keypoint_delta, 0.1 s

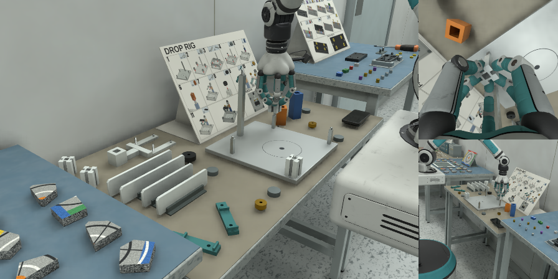R 195 363 1057, 4 100 4, -61 6 -79, 20, tips 0 -19 146, 20 -5 145, 9 15 143, -9 14 144, -18 -6 145. Base. Camera 471, 0 42 91, 100 0 0

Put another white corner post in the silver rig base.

R499507500492501488510499511t500510495i485500492m499493498r500488495l515506491 B500500500
